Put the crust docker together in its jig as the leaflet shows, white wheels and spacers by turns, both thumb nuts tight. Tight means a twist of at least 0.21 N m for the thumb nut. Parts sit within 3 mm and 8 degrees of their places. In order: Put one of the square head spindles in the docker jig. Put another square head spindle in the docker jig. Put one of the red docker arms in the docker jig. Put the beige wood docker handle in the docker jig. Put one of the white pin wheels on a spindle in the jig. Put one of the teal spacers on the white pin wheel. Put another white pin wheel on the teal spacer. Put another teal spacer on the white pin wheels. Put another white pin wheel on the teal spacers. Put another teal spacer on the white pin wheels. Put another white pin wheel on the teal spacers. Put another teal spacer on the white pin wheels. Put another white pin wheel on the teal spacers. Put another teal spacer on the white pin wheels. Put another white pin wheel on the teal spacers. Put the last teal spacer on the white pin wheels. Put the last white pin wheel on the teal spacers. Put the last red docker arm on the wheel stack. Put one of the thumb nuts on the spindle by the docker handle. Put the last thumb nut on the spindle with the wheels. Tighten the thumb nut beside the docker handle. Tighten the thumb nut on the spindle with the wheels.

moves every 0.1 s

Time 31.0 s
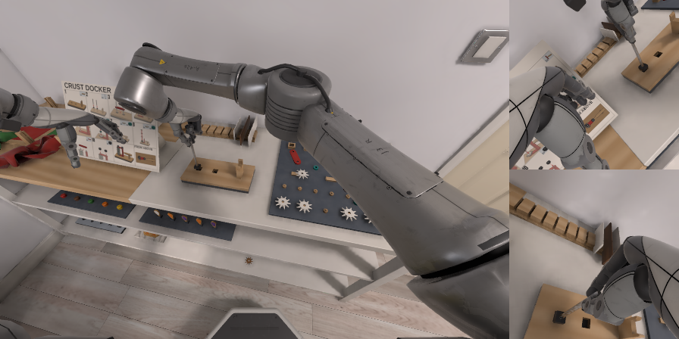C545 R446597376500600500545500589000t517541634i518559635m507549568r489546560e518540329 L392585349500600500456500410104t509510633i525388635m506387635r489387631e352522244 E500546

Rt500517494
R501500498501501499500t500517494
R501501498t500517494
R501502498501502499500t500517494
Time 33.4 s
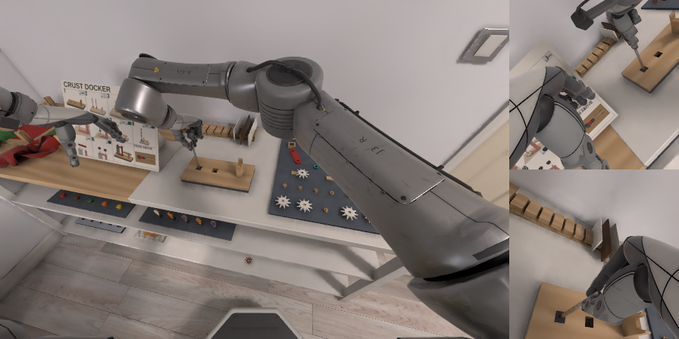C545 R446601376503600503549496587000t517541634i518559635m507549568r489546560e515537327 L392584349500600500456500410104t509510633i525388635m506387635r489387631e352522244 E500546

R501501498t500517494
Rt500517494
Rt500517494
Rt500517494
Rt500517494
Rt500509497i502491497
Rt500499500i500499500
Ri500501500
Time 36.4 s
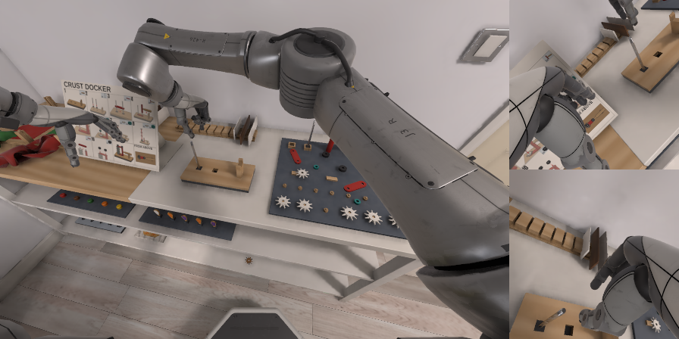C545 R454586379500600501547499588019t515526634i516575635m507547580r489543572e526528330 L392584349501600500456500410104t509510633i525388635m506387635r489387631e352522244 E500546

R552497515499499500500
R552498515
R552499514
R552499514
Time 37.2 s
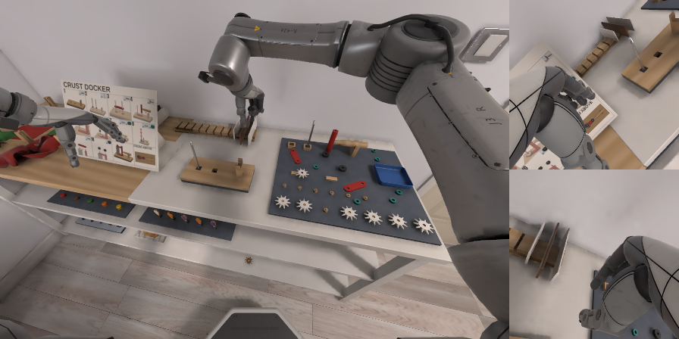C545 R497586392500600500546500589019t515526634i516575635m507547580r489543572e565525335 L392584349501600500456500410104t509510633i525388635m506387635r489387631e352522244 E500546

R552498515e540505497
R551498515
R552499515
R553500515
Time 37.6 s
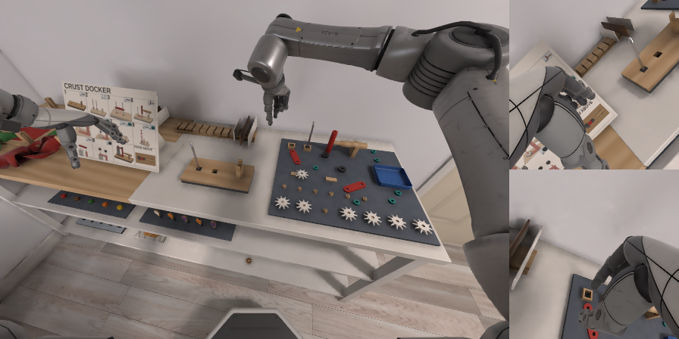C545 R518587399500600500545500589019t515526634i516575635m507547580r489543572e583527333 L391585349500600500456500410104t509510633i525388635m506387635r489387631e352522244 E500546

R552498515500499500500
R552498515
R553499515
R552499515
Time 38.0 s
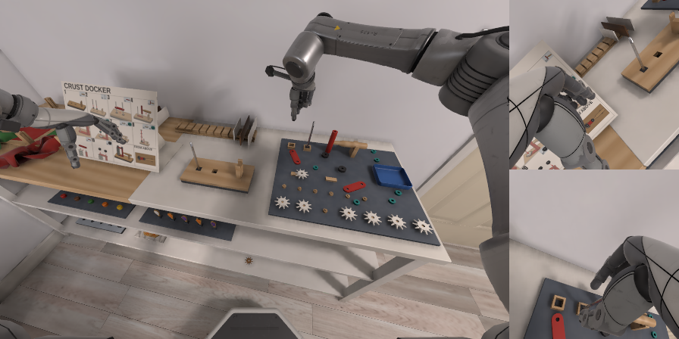C545 R539586407500600500544500590019t515526634i516575635m507547580r489543572e596528329 L391585349500600500456500410104t509510633i525388635m506387635r489387631e352522244 E500546

R549501513
R540508511
R531517508
R517525504
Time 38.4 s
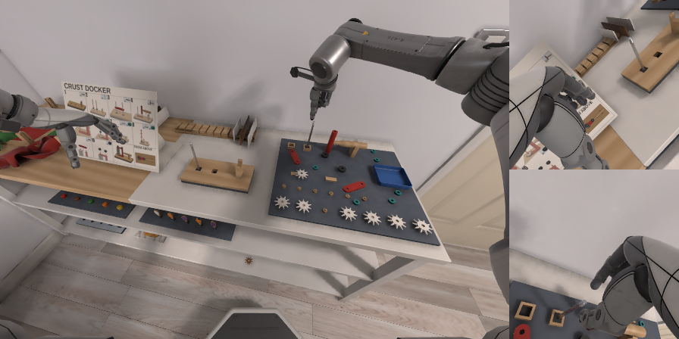C545 R556590412500600499544500590019t515526634i516575635m507547580r489543572e605531325 L391585349500600500456500410104t509510633i525388635m506387635r489387631e351522244 E500546

R507526501
R501523499
R500518498
R501513498
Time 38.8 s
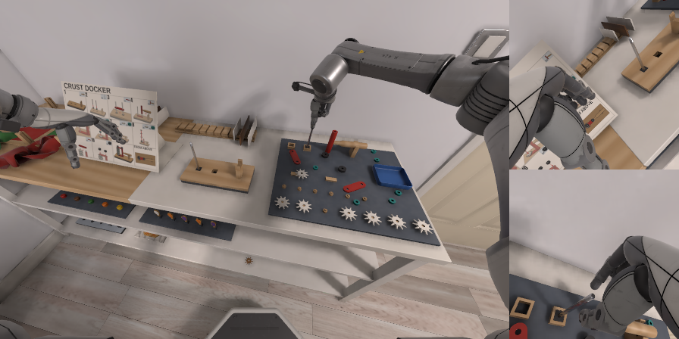C546 R558600412500600500545500590019t515526634i516575635m507547580r489543572e606536326 L391585349500600500456500410104t509510633i525388635m506387635r489387631e351522244 E500546

R501508499
hold
hold
hold
Rt500503500i500497500
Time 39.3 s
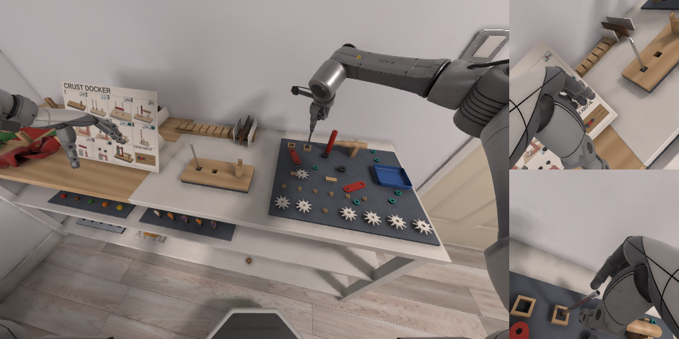C545 R558602413500600500545500590019t515526634i516575635m507547580r489543572e606537326 L391585349500600500456500410104t509510633i525388635m506387635r489387631e351522244 E500546

Rt501505500i500495500
Ri500495500
Rt500504500i500495500
Rt500503500i500495500
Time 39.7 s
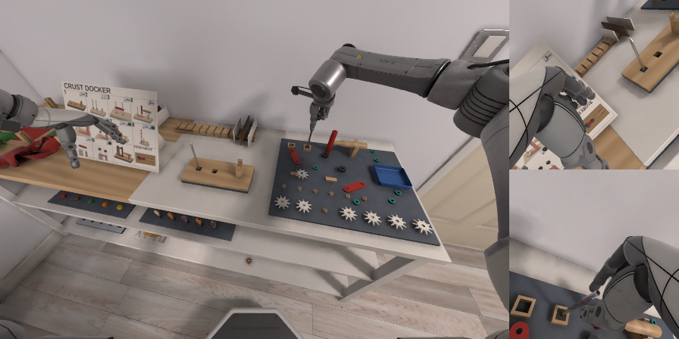C545 R558602413500600500545500590011t515532634i516569636m507547580r489543572e606537326 L391585349500600500456500410104t509510633i525388635m506387635r489387631e351522244 E500546

Rt500503500i500495500
Rt501503500i501495500
Rt501504500i501495500
Ri501495500
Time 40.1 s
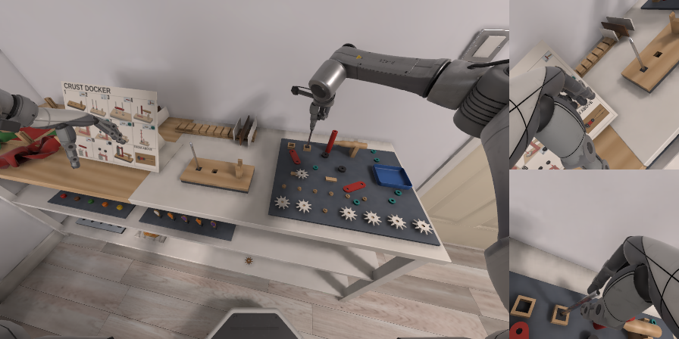C545 R558602413500600500545500590004t516536634i517563636m507547580r489543572e606537326 L391585349500600500456500410104t509510633i525388635m506387635r489387631e351522244 E500546

Rt500504500i500495500
Rt500504500i500495500
Ri501494500
Rt500501500i500498499
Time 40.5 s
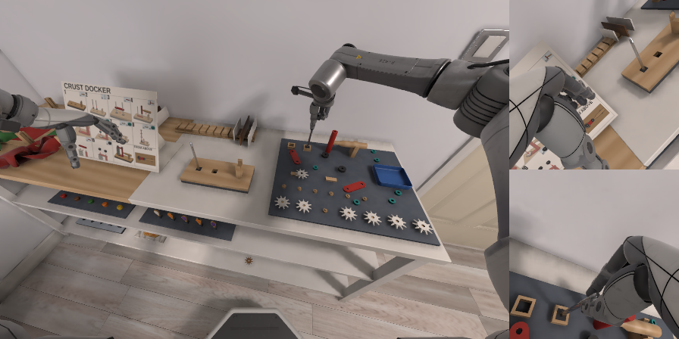C545 R558602413500600500545500590000t516538634i517560636m507547580r489543572e606537326 L391585349500600500456500410104t509510633i525388635m506387635r489387631e351522244 E500546

Rt500507498i501492497m500500499r500500498
R501500499t501513495i502486493m500500496r500500497
Rt502519493i503485493r500500497
Rt502519493i503486493m500500497r500500497
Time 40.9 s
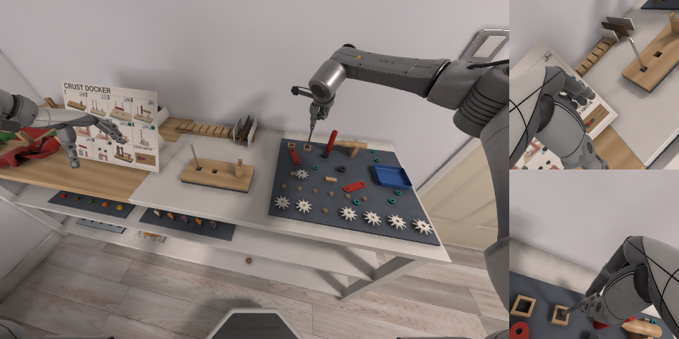C545 R558603413500600500545500590000t517539634i518558635m507547576r489543569e606537326 L391585349500600500456500410104t509510633i525388635m506387635r489387631e351522244 E500546

Rt502519494i503482493m500500497r500500497
Rt502518494m500500497r500500497
Rt502518495m500500497r500501497
Rt502517494m500500497r500501497
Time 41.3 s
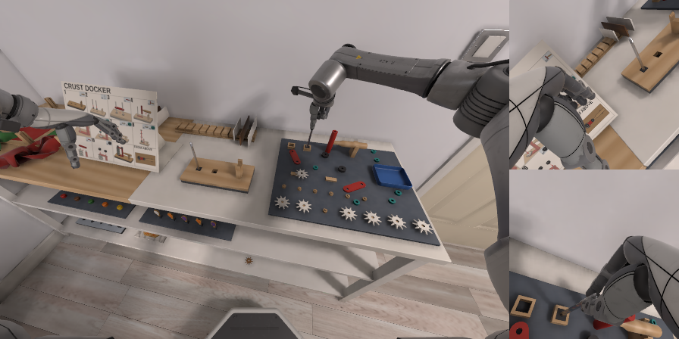C545 R558602413500600500545500590000t517540634i518558636m507547573r489544565e606537326 L391585349500600500456500410104t509510633i525388635m506387635r489387631e351522244 E500546

R501498499t502518494m500500497r500501497
R501496499t502518493m500500497r500501497
R501492499t502518493m500501497
R501487498t502518494r500501498
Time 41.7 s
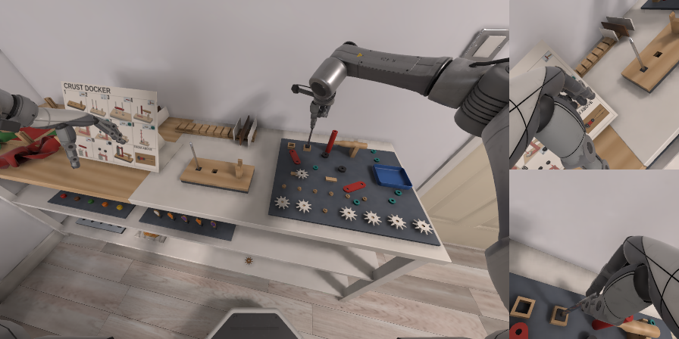C546 R558601413500600500545500590000t517540634i518558636m507548569r489545561e606536326 L391585349500600500456500410104t509510633i525388635m506387635r489387631e351522244 E500546

R501482498t502517494r500501499
R500477499t502517494r500502499
R496475498t502517494
R489475496t502517494
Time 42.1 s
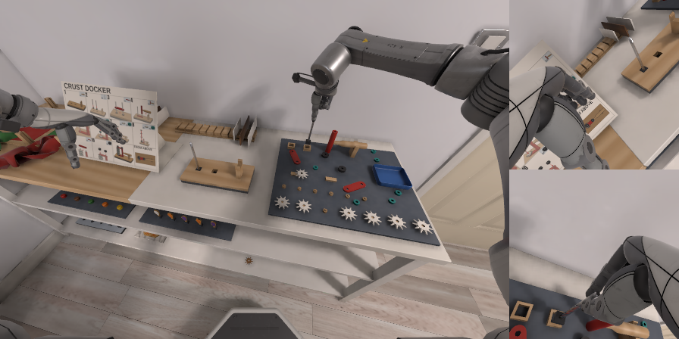C545 R556592412500600500545500590000t517540634i518558636m507548568r489547560e605532325 L391585349500600500456500410104t509510633i525388635m506387635r489387631e351522244 E500546

R478479493t502517494
R468488491t502517494
R461495489t502517494
R457498488t502517494
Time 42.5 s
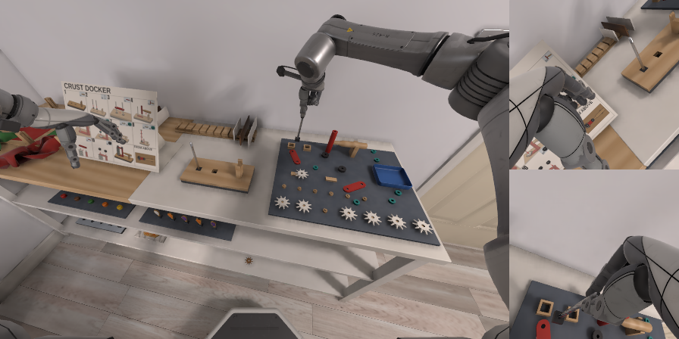C545 R542587408500600500545500590000t517540634i518558636m507548568r489547560e599529328 L391585349500600500456500410104t509510633i525388635m506387635r489387631e351522244 E500546

R455498488t502517494
R455499487t502517494
R456500487t502517494
R456499487t502517494
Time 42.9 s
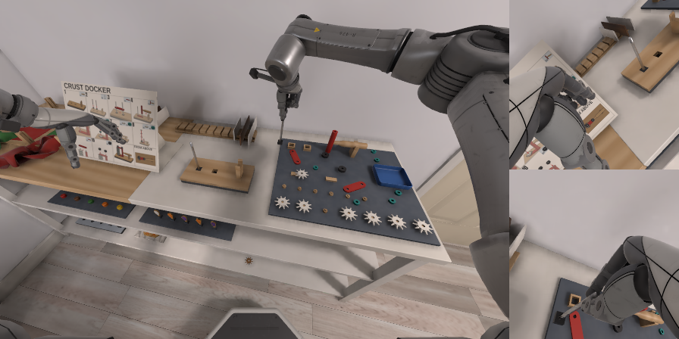C545 R523587403500600500545500590000t517540634i518558636m507548568r489547560e587528332 L391585349500600500456500410104t509510633i525388635m506387635r489387631e352522244 E500546

R456499487t502517494
R456500487t502517494
R456500487500501500500t502517494
R455499487t502517494
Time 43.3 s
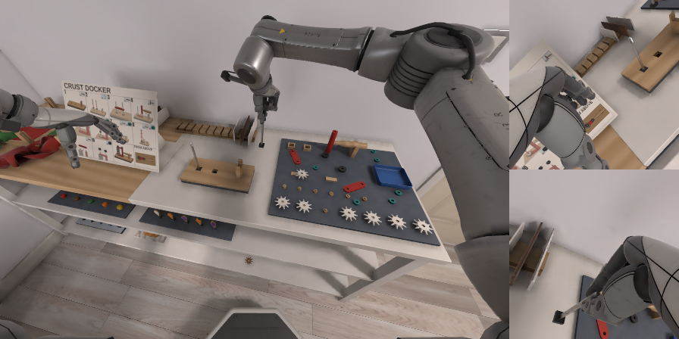C545 R504588398501600500545500589000t517540634i518558636m507548568r489547560e573527335 L391585349500600500456500410104t509510633i525388635m506387635r489387631e352522244 E500546

R455499486t502517494
R456499485t502517494
R458500482t502517494
R459500479t502517494
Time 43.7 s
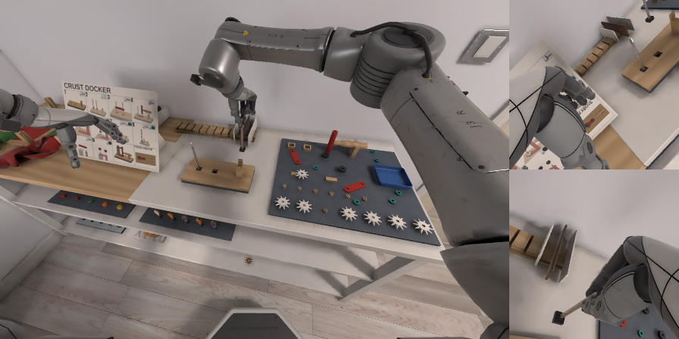C545 R486588391501600500545500589000t517540634i518558636m507548568r489547560e557527336 L392585349500600500456500410104t509510633i525388635m506387635r489387631e352522244 E500546

R462500477t502517494
R465501476t502517494
R469502476t502517494
R473502476500501501500t502517494
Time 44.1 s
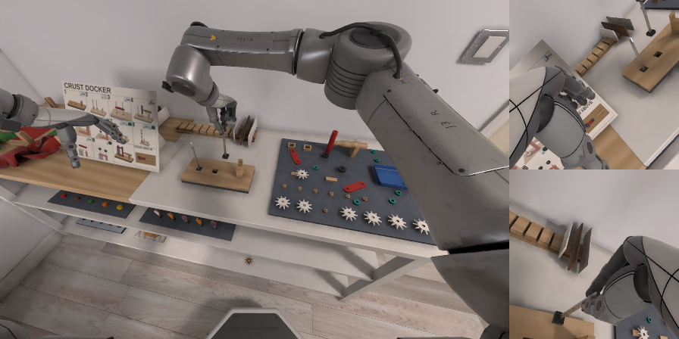C545 R471589382501600500546500589000t517540634i518558636m507548568r489547560e545527335 L392585349500600500456500410104t509510633i525388635m506387635r489387631e352522244 E500546

R477502477t502517494
R480503480t502517494
R484506484t502517494
R488511489t502517494e486512499
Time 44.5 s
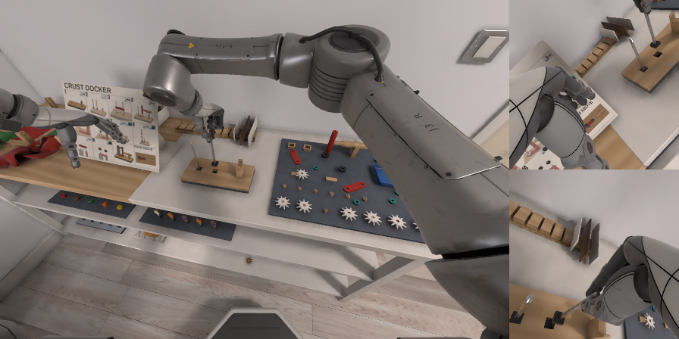C545 R464591375500600500546500589000t517540634i518558636m507548568r489547560e537528333 L392585349500600500456500410104t509510633i525388635m506387635r489387631e352522244 E500546

R494513493500500500500t502517494
R498513496t502517494
R501509498t502517494
R502506499t502517494
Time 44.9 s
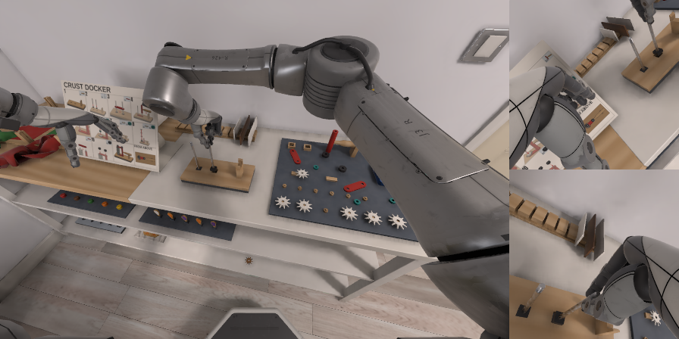C545 R462596373500600500546500589000t517540634i518558636m507548568r489547560e535531334 L392584349500600500456500410104t509510633i525388635m506387635r489387631e352522244 E500546

R501503499t502517494
Rt502517494
Rt502517494
Rt502517494
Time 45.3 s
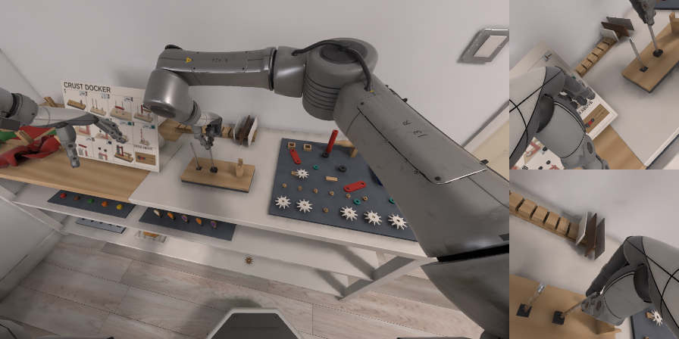C545 R462597373500600500546500589000t517540634i518558636m507548568r489547560e535532334 L392584349500600500456500410104t509510633i525388635m506387635r489387631e352522244 E500546

Rt502517494
Rt502517494
Rt502517494
R501499499501499499500t502517494
R501500499t502517494i504480492
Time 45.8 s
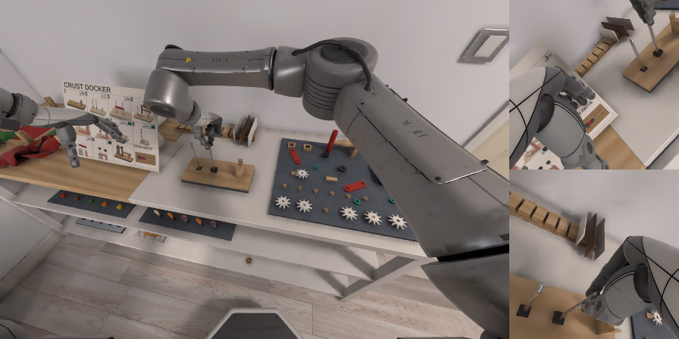C545 R462597373501600500546499589000t517540634i518558636m507548568r489547560e535532334 L392584349500600500456500410104t509510633i525388635m506387635r489387631e352522244 E500546

R500500499501498499500t502517494
R500500499501498499500t502517494
R501500499501498499500t502517494i504481492
R501500499501498499500t502517494
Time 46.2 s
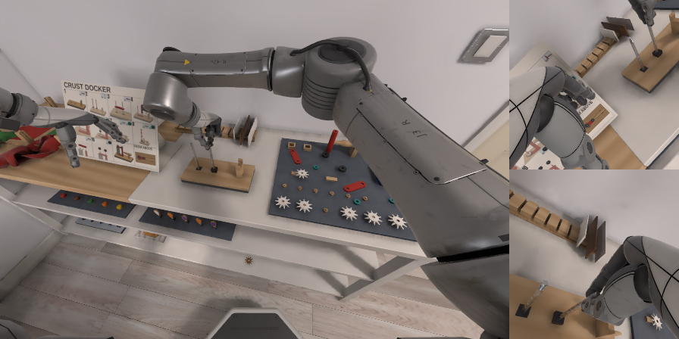C545 R462597374502600502544498590000t517540634i518558636m507548568r489547560e534531333 L392584349500600500456500410104t509510633i525388635m506387635r489387631e352522244 E500546

R501500499501498499500t502517494
Rt502517494i499481492
Rt502515495i497484493
Rt502510497i497489496m500500499
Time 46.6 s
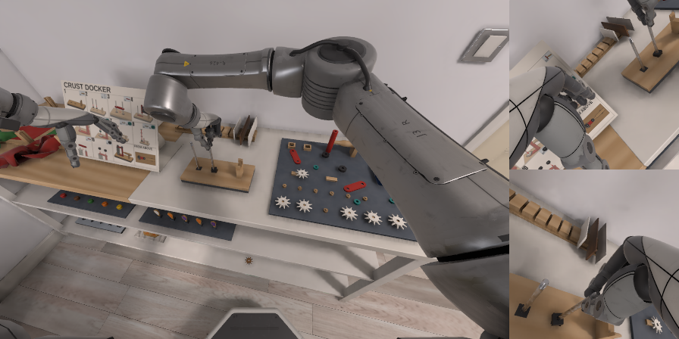C545 R462598374503600503542496591000t517540634i520558636m507548568r489547560e534531333 L392584349500600500456500410104t509510633i525388635m506387635r489387631e352522244 E500546

Rt502508498i501491497
Rt502508498m499500500r500499500
Ri502490496m500500501
Rt503510497i502489496
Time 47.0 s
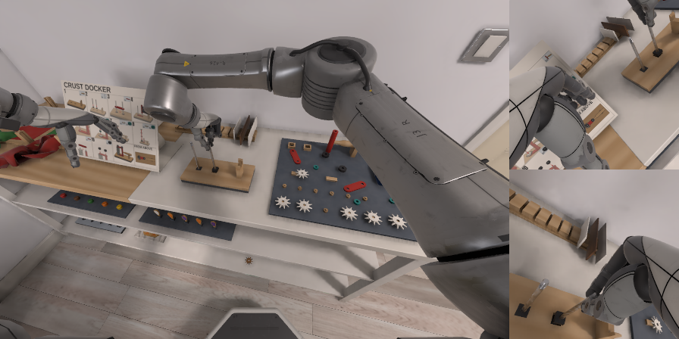C545 R462598374503600503542496591000t517539635i518558636m507548568r489546560e534531333 L392584349500600500456500410104t509510633i525388635m506387635r489387631e352522244 E500546

hold
R501501499t503511497m500500499
R501502498r500501500
R501503498i502488496
